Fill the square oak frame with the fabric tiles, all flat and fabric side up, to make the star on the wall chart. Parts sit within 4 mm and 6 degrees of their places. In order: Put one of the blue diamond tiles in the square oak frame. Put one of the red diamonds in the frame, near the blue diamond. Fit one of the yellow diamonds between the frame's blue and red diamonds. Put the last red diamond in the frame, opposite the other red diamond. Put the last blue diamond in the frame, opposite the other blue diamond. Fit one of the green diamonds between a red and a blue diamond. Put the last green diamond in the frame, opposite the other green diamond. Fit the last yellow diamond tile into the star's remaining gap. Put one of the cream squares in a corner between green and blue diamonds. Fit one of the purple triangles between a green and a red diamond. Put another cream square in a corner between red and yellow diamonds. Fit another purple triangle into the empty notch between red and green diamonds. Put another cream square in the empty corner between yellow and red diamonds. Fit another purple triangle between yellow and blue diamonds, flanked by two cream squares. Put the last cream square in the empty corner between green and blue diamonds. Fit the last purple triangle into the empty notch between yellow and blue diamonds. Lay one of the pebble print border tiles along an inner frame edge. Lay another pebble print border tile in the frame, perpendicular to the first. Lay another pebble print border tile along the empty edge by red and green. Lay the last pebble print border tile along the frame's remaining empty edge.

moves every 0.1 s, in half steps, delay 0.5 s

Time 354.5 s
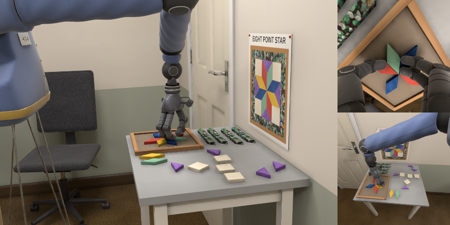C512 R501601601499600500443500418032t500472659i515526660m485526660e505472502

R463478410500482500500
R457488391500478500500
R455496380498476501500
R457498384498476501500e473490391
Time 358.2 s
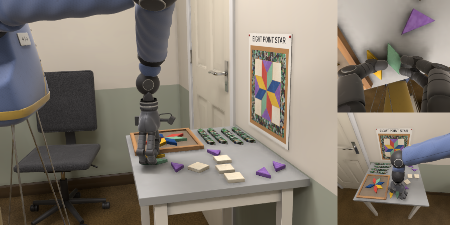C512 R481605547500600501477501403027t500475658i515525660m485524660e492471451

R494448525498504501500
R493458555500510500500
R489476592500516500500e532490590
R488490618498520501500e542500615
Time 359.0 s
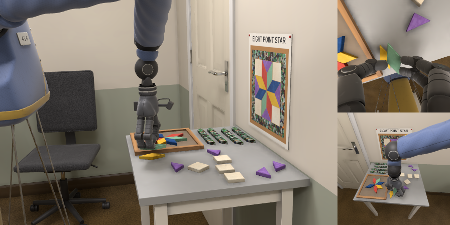C512 R480593558500600500470500404027t500475658i515524660m485524660e496462462

R492508621502522499500e511526610
R494512596502518499500e506526585
R494510561502510499500
R497508530502506499500
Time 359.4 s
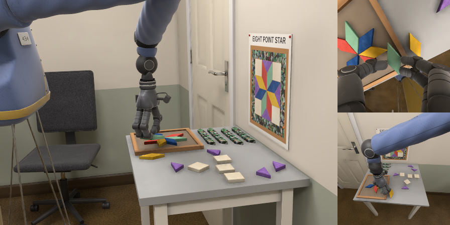C512 R478593585499600499454499411027t500475658i515524660m485524660e503464490

R496506509
R498502501
hold
R498500501
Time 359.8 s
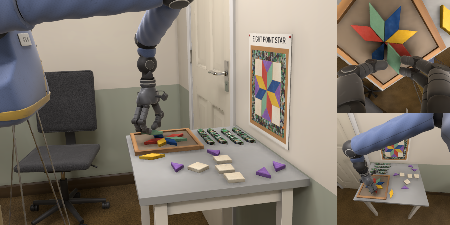C512 R477595606499600499443499418027t500475659i515524660m485524660e505468510

hold
hold
hold
R497506502500498500500
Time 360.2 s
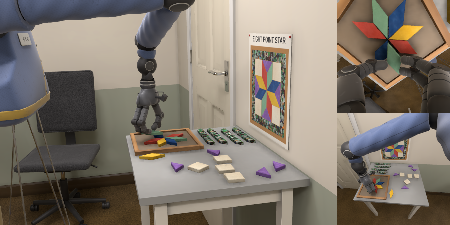C512 R477597607499600500442500419027t500475659i515524660m485524660e505470512

R497514502
R498516501500498500500
R500512500
R502508499
R504504500
R504502500
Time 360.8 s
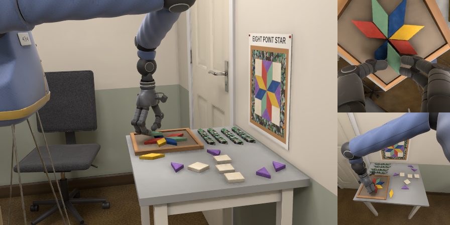C512 R477598607499600500443500418027t500475659i515524660m485524660e505471512

R502500499
hold
R498498501
Rt500506497i500497500m500497500
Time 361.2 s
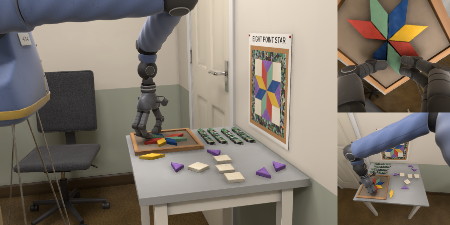C512 R478601607499600500443500418027t500475659i515524660m485524660e505473511

hold
Rt500504498
Rt500501500i500499499m500499499
Rt500498500i500500499m500500499
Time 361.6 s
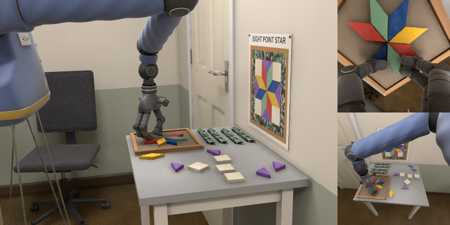C512 R478601606499600500443500418027t500475659i515524660m485524660e505473511

Rt500497500i500502499m500502499
hold
Ri500501500
hold
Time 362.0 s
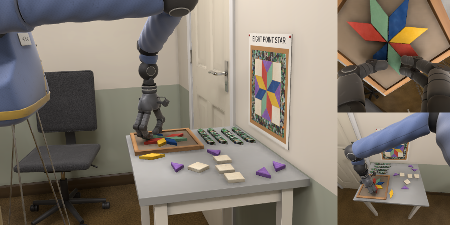C512 R478601606499600500443500418027t500475658i515525661m485525661e505473511

R499490503
R499482503
R498476501
R497476502
R497484502
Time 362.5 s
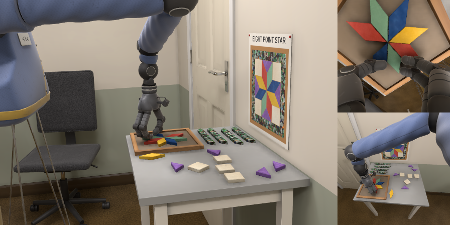C512 R478601606499600500443500418031t500473658i515526660m485526660e505473511

hold
R498498501
hold
Rt500496500i500504500m500504500
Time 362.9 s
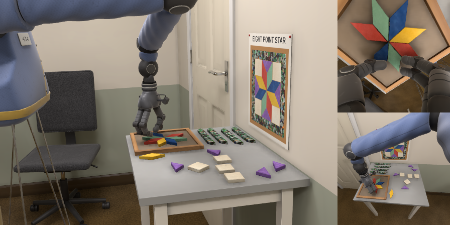C512 R478597606499600500443500418031t500473658i515526660m485526660e505470510

R495492496499494498500t500490504i500512506m500512506
R496486489501486497500t500486512i500516516m500515516
R494478471503470498500t500477517i500523516m500523516
R492474456506454499500t500475513i500526511m500526511e495470440
R495476447508444498500t500473507i500527504m500527504
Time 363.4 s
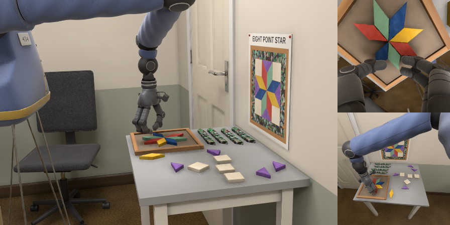C512 R478596606499600500443500418032t500472658i515527660m485527660e505470510

R496484449508442498500t500470502i500529501m500529501
R497496451507444500500t500472501i500523501m500523501
R496502458507448500500t500480500i500520500m500520500
R496506470504464500500i500513499m500513499
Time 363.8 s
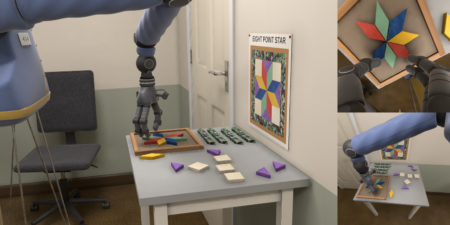C512 R477592600501600503463503407081t500448675i515551677m485552677e504465503

R496506481503480501500t500494499
R497506495501492502500t500496499
R498504501500498500500t500498499i500501500
hold
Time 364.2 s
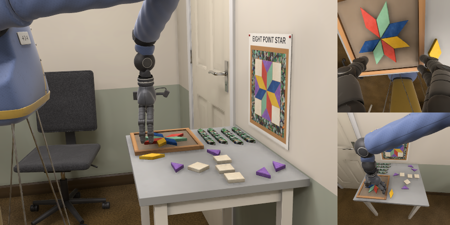C512 R477591589499600509505509401147t500414678i515583679m485584679e502463487

hold
hold
R498512501
R498526504
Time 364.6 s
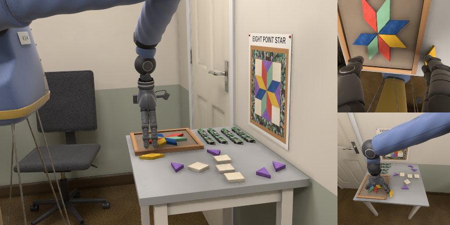C512 R477593587498599510514510402152t500408677i515590678m485590678e502464483

R498526504
R497516499
R497506495
R498500489e497498483
R500498481e495494475
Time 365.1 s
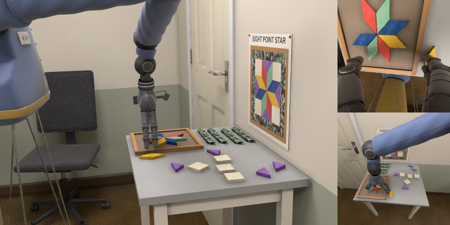C512 R477595587498599510514510401152t500408676i515591678m485590678e502466483

R504496475
R503496477
R500496484
R499490494
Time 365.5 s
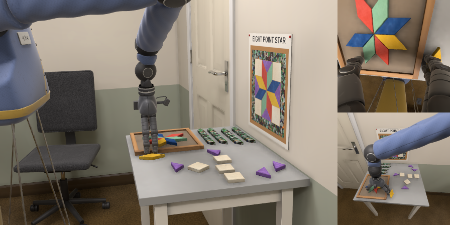C512 R477598586498599510514510401152t500408676i515591678m485590678e502468482

R499482503
R498472504
R498468501
R497476499
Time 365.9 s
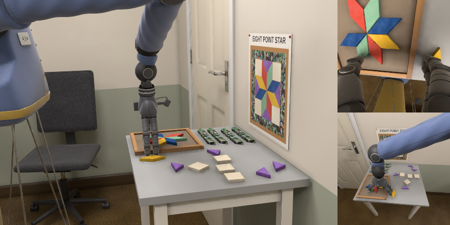C512 R477598581498599510514510402152t500408676i515591678m485590678e501467477

hold
hold
hold
hold
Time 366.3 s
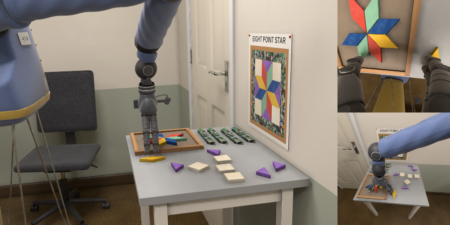C512 R477594581498599510514510402152t500408676i515591678m485590678e500463476

R499496498t500505500i500495500m500495500
R500494493500502500500t500513500i500487500m500487500
R500492484497508499500i500488500
R499490475497512499500t500510500i500489500m500488500
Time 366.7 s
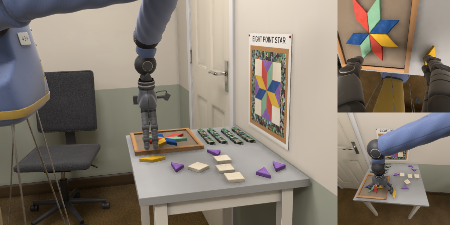C512 R477592580498599510514510401152t500408676i515591678m485590678e500463476

R501490469496514500500t500507500i500489500m500488500
R501494467496514500500t500506500i500488500m500488500
R501496469496514500500t500506500i500488500m500488500e492492479
R501498469495514499500t500506500i500488500m500488500
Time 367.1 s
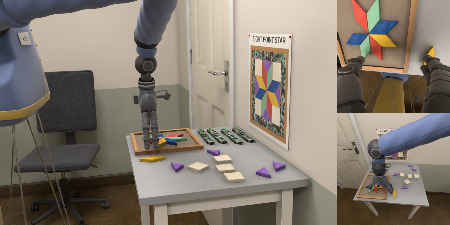C512 R478591579498599510512510401142t500417677i515581678m485581678e499462474

R501498469495514499500t500507500i500488500m500488500
R500498468496514500500t500508500i500488500m500488500
R500498468496514500500t500509500i500488500m500488500
R500498468496514500500t500509499i500488495m500488494
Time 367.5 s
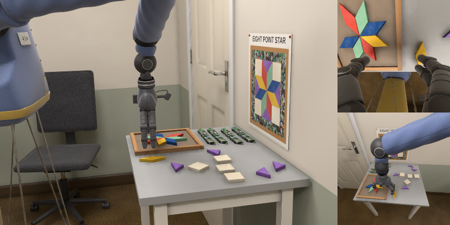C512 R478590572499600508502508400118t500427677i515568678m485567678e498460469

R501500467496514500500t500509500i500488490m500488489
R501504467496512500500t500510500i500487484m500487483
R499510470496512500500t500510500i500488486m500489487
R498514473496512500500t500511494i500489492m500489493e494506482
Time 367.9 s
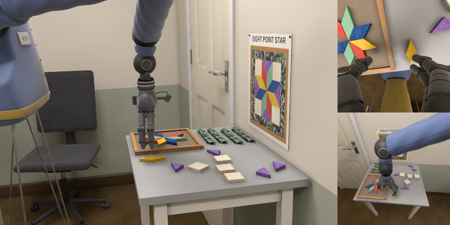C512 R479590565500600504491504401096t500435677i515554678m485553678e496460464

R498516480497510499500t500512488i500491497m500496498
R497514490t500512484i500495499m500495499
R498512497498502501500t500513487
R498506501t500510493i500499500m500497500
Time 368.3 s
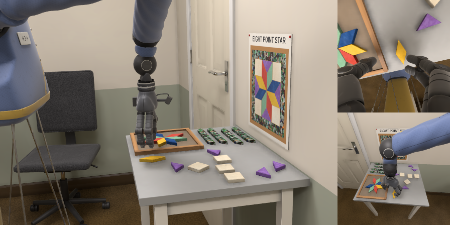C512 R479591557500600502481502402067t500446677i515537666m485536664e494461459

Rt500507497
Rt500499503i500499500m500499500
R498498501t500500502i500494498m500494498
Rt500503500i500499500m500499500
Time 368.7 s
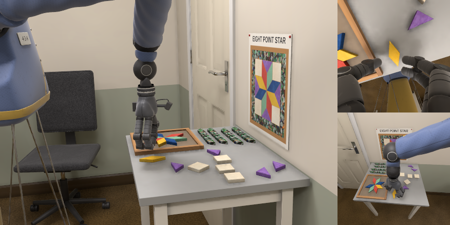C512 R479595553500600500475500403043t500462663i515527660m485529660e494462458

R498500501t500504498i500501500m500501500
R500514500
R500528500
R498532501500502500500
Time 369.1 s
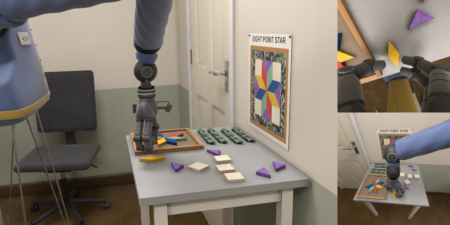C512 R479596553499600500475500403035t500469660i515526660m485526660e494463458

R499530503
R499522503
R496516500
hold
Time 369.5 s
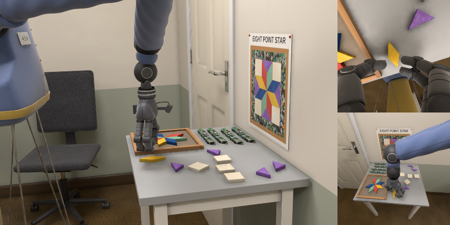C512 R479598553499600500475500403031t500472659i515526660m485526660e495465458

R498500501
hold
hold
Rt500504500i500496500m500496500
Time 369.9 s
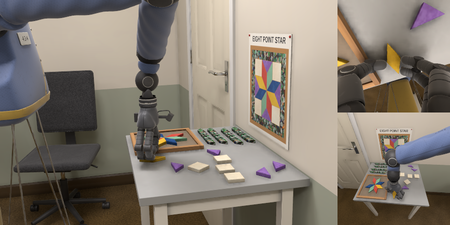C512 R479604553499600500474500403032t500472659i515526660m485526660e495470459

Rt500505500i500495500m500495500
hold
Rt500500499i500500499m500500499
Rt500501498i500499499m500499499
Rt500502498
Rt500503499i500498500m500498500
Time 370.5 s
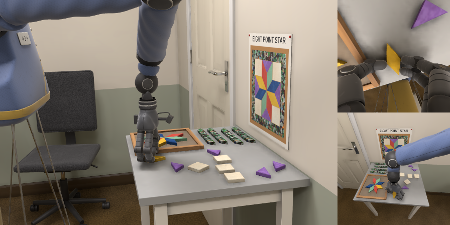C512 R479605553499600500474500403029t500474659i515525660m485525660e495470459

R498494501t500503499
R498486501t500504498i500497499m500497499
R499470503i500496499m500496499e496474493
R500454507500498500500t500505498
R502448520500490500500i500495498
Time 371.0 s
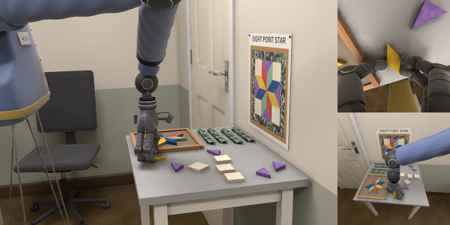C512 R479605553499600500474500403027t500474658i515524660m485524660e495470459

R511452538500480500500
R518468573500460500500
R523486602500440500500e528484602
R527494621500432500500
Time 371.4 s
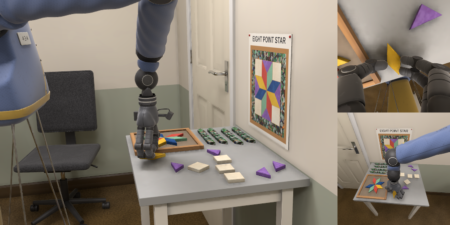C512 R480599553500600500475500403027t500474658i515524660m485524660e495465459

R529498627500430500500
R528502625500428500500
R529504624502426499500e512494623
R525506622502430499500
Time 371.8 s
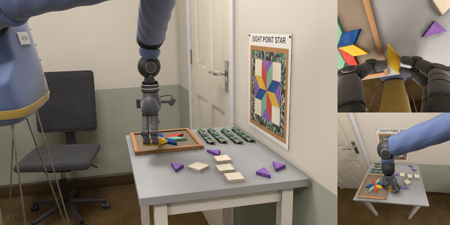C512 R483593567500600500504500400027t500474659i515524660m485524660e499459473

R520508616501438497500
R513510585501456497500
R508508544502476499500
R502508515502490499500
